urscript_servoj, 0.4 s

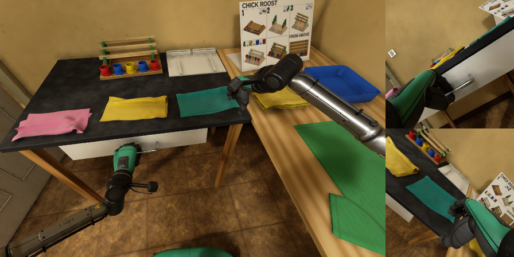R joints 52 48 -45 107 43 -68 31, 574 -178 891, 7 1 -100, 97 24 7, 58, tips 15 10 124, 21 83 126, 4 83 125, -12 83 122, -27 85 109. L joints 18 48 -59 104 -56 -51 112, 504 182 717, 64 -4 -77, -77 -8 -64, 0, tips 15 -41 123, 19 -55 124, 4 -51 124, -12 -54 121, -28 -58 110. Torso joints 233. Base. Head -3 42. Camera 143 -4 1280, 64 -4 -77, -5 -100 1
servoj([0.9005, 0.8301, -0.7874, 1.8591, 0.7440, -1.1944, 0.5385]) # right
rq_move(102) # right
set_thumb([0.015, 0.010, 0.124]) # right
set_index([0.021, 0.083, 0.126]) # right
set_middle([0.004, 0.083, 0.125]) # right
set_ring([-0.012, 0.083, 0.122]) # right
set_little([-0.027, 0.085, 0.109]) # right
servoj([0.3134, 0.8337, -1.0305, 1.8092, -0.9733, -0.8918, 1.9555]) # left
rq_move(255) # left
set_thumb([0.015, -0.041, 0.123]) # left
set_index([0.019, -0.055, 0.124]) # left
set_middle([0.004, -0.051, 0.124]) # left
set_ring([-0.012, -0.054, 0.121]) # left
set_little([-0.028, -0.058, 0.110]) # left
set_torso([0.233])
set_base([0.000, 0.000, 0.0000])
set_head([-0.0524, 0.7329])

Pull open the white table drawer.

servoj([0.8992, 0.8320, -0.7870, 1.8622, 0.7435, -1.1943, 0.5400]) # right
rq_move(101) # right
set_ring([-0.012, 0.083, 0.121]) # right
servoj([0.2857, 0.8485, -1.0305, 1.8452, -0.9883, -0.9191, 1.9622]) # left
set_thumb([0.018, -0.066, 0.111]) # left
set_index([0.020, -0.041, 0.118]) # left
set_middle([0.005, -0.046, 0.121]) # left
set_ring([-0.012, -0.051, 0.120]) # left
set_little([-0.028, -0.054, 0.108]) # left
set_base([0.000, 0.000, 0.0001])
